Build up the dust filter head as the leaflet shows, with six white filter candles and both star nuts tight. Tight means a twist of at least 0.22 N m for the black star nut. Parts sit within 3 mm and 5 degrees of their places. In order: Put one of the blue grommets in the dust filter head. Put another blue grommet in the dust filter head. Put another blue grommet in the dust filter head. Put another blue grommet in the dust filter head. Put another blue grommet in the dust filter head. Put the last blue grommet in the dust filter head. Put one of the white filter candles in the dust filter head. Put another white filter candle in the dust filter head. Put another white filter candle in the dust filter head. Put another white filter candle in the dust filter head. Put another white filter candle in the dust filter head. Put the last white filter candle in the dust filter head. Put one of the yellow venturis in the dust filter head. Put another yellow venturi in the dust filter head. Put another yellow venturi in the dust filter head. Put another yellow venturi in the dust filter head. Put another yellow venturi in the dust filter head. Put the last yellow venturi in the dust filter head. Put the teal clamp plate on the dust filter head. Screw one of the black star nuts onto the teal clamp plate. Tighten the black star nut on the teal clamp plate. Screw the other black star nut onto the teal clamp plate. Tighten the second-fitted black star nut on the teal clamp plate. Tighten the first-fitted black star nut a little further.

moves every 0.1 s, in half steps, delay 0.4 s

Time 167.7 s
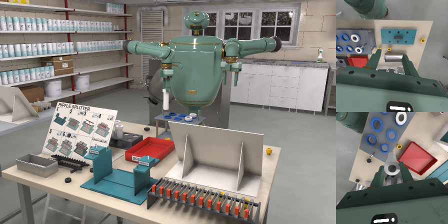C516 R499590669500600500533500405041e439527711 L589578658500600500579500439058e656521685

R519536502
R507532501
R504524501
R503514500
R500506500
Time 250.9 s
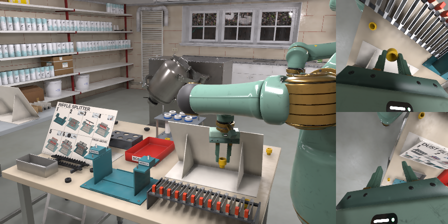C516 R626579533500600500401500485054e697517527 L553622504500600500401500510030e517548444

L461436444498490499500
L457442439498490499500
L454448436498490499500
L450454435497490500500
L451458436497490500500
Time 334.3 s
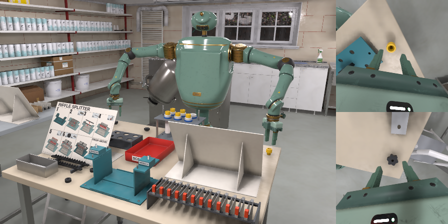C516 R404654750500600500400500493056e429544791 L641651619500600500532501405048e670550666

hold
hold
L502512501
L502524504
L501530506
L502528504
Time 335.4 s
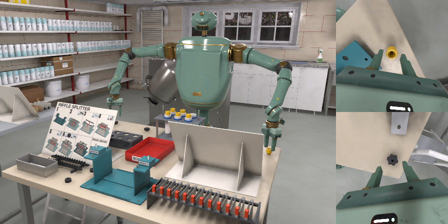C516 R404654750500600500400500493056e429544791 L642661620500600500532500405048e666555664

L499500502500500500496
hold
L500500500500500500496
hold
L500498500500500500496
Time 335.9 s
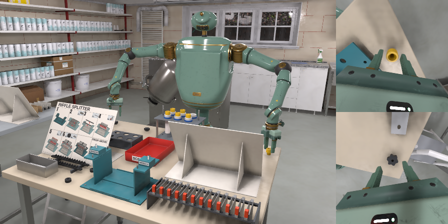C516 R404654750500600500400500493056e429544791 L642663620500600500532500405048e666556664

hold
L500500500500500500496
hold
L500500500500500500496
hold
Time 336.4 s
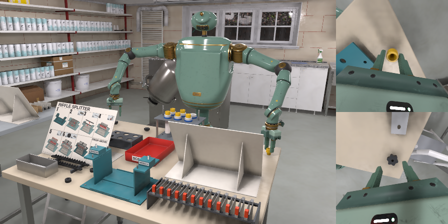C516 R404654750500600500400500493056e429544791 L642663620501600500532500405036e666556664

L502498501500500500496
hold
L500498500500500500496
hold
hold
L500490500
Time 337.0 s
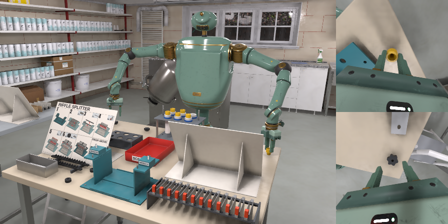C516 R404654750500600500400500493056e429544791 L642663620501600500532500405030e666556664

L502476501
L500460503
L496446505
L491430508
L481420513
L467422522
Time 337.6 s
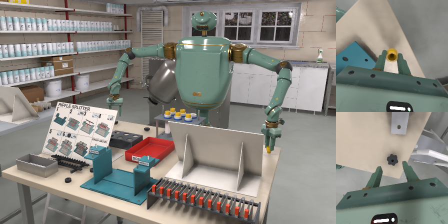C516 R404654750500600500400500493056e429544791 L642660620501600500532500405030e667554664

L452430530
L438444537502502501500
L429456542502504501500
L425462544503506500500
L425464544e484492479
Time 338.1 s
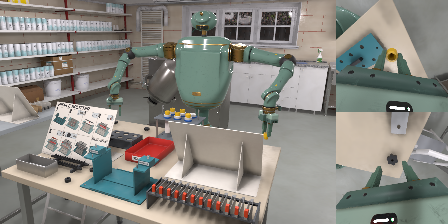C516 R404654750500600500400500493056e429544791 L636640624501600499532499405030e674546670

L427468544502504501500e481490476
L426468545500506500500
L426468545500506500500
L425466544502506501500
L426464543
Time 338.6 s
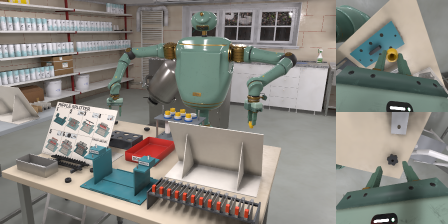C516 R404654750500600500400500493056e429544791 L616628635500600500529499404030e674543669

L428464539502504501500
L429464542500506500500
L426466545500506500500
L428470547502504501500
L428470547502504501500
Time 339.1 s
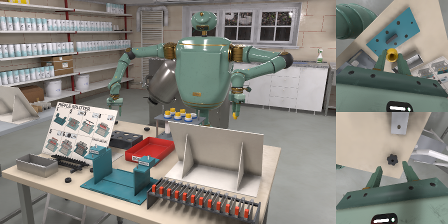C516 R404654750500600500400500493056e429544791 L596619647500600500524500403030e665542660

L425474547500506500500
L422478547500506500500
L423486546502506501500
L423490543
L423494543502502501500
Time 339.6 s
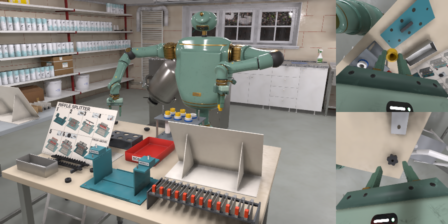C516 R404654750500600500400500493056e429544791 L575610660500600499520499402030e647539649

L424498541
L428508539
L437518539
L455532530
L473542517
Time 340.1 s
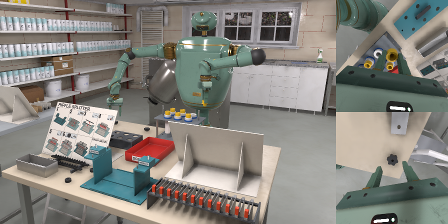C516 R404654750500600500400500493056e429544791 L554607672501600500516500401030e620536642

L486544507
L496538502
L499526502
L499516502
L500508500
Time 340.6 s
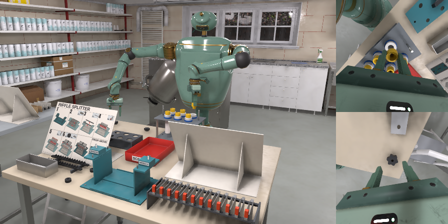C516 R404654750500600500400500493056e429544791 L540615680501600500516500401030e600540643

hold
L503500500
hold
hold
hold
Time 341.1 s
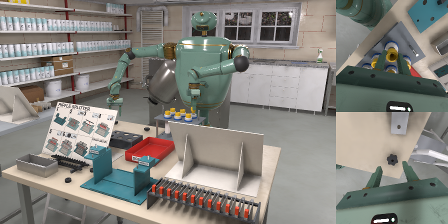C516 R404654750500600500400500493056e429544791 L540621680500600500516500401030e599545644

L499502502
L497506503
L497508503
L497506503
L499506502
L500506500
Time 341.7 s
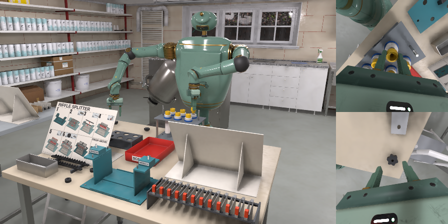C516 R404654750500600500400500493056e429544791 L540621680500600500516500401030e599545644

L500506500
L500506500
L500508500
L500508500
L500506503
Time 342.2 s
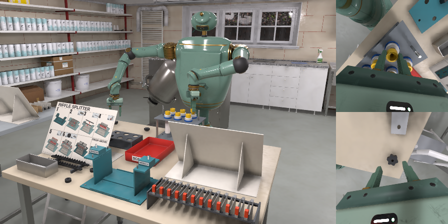C516 R404654750500600500400500493056e429544791 L539623681500600500516500401030e598547644

L500506503
L500508500
L500508500
L500508500
L503508500
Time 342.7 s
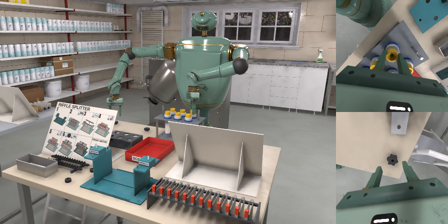C516 R404654750500600500400500493056e429544791 L539625681500600500516500401030e598549645

hold
L500500500
hold
hold
hold
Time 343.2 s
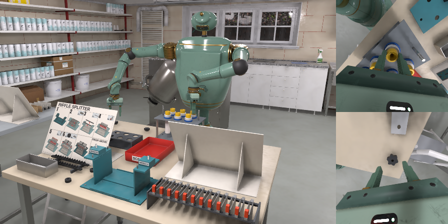C516 R404654750500600500400500493056e429544791 L539627681500600500516500401030e598550645

hold
hold
L503500500
L504500498
hold
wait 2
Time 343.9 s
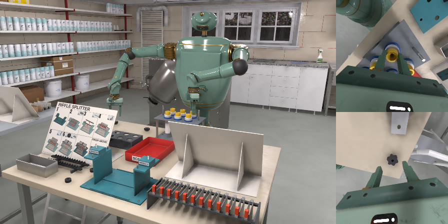C516 R404654750500600500400500493056e429544791 L539627681500600500516500401030e598550645

L500500500500500500516
hold
hold
hold
hold
hold
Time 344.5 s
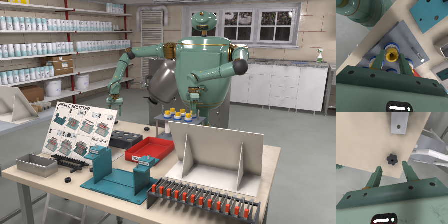C516 R404654750500600500400500493056e429544791 L539627680500600500516500401046e598550645

L502488501
L502476501
L502462501
L503450500500502500500
L511436493500504500500
L524430486498508499500
L547450474500512500500
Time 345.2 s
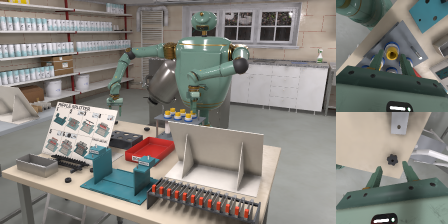C516 R404654750500600500400500493056e429544791 L539623680500600500516500401046e598548644

L567476460501516498496
L575492453501520498500
L577498454500520500496
L578498456498518499500
L577498457500518497500e595510517
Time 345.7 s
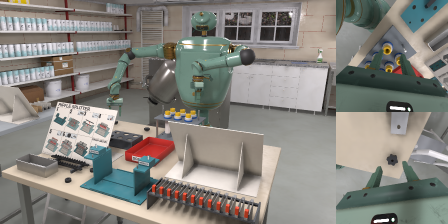C516 R404654750500600500400500493056e429544791 L547608676499600500508500400044e606536642

L578500458500520497500
L580502460498520499500
L578504458500518500500
L574510455501518498500
L570524456500518497500
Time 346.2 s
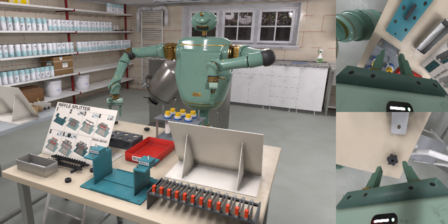C516 R404654750500600500400500493056e429544791 L568607664500600500490500401038e634537644

L566538461498518499500
L556552466498518499500
L546564473498518499500
L534576481498518499500
L522584489500518500500
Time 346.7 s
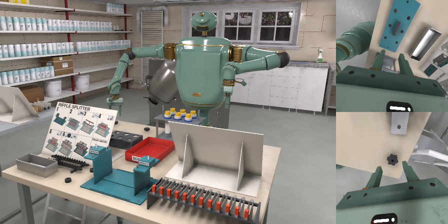C516 R404654750500600500400500493056e429544791 L586610653500600500473500404038e657540654

L511584496
L503582500
L500574500
L499564502
L499552502e484518494
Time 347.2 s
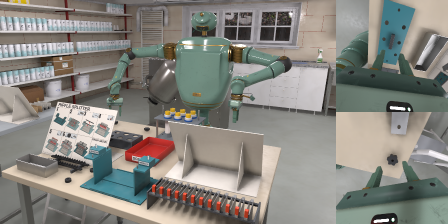C516 R404654750500600500400500493056e429544791 L598632646501600501456501410038e664548660

L499540502
L499530502
L502522501
hold
L500502500
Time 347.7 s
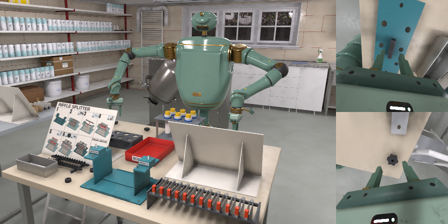C516 R404654750500600500400500493056e429544791 L599650646501600500456501410038e659556658

hold
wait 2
L499512502
L497526503
L497532503
L499532502
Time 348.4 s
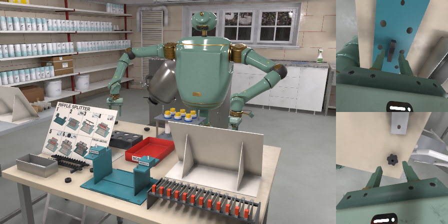C516 R404654750500600500400500493056e429544791 L599654646500600500456500410038e657558658

L499524502
L500514503
L502506501
hold
hold
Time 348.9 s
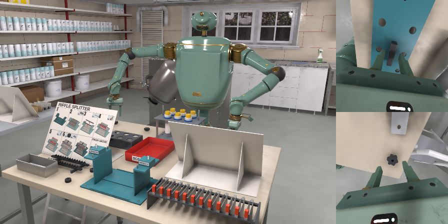C516 R404654750500600500400500493056e429544791 L598660647500600500456500410038e655562658

L500500500499500502462
hold
hold
hold
hold
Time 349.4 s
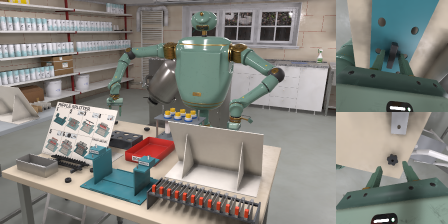C516 R404654750500600500400500493056e429544791 L598662647500600500456500410038e654563658

hold
L500492500
L500482500
L500470500
L500458500
L499444502
L499436502
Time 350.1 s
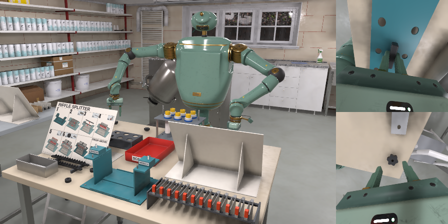C516 R404654750500600500400500493056e429544791 L598662647500600500456500410016e655563658

L499430502
L498424499
L498422499
L500424500
L500422500
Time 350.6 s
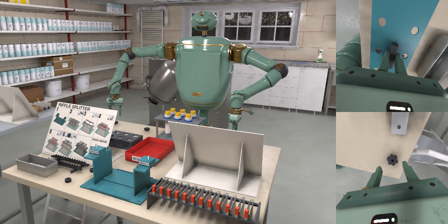C516 R404654750500600500400500493056e429544791 L598648647500600499456499410016e659557659

L497422500
L492422504
L488424505e503466497
L478430511
L464436515
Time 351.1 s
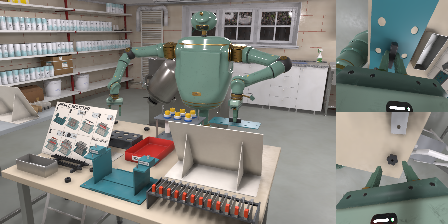C516 R404654750500600500400500493056e429544791 L598627647500600499456499410016e664548661

L451446519
L440458523
L434472526
L432484529
L432490529
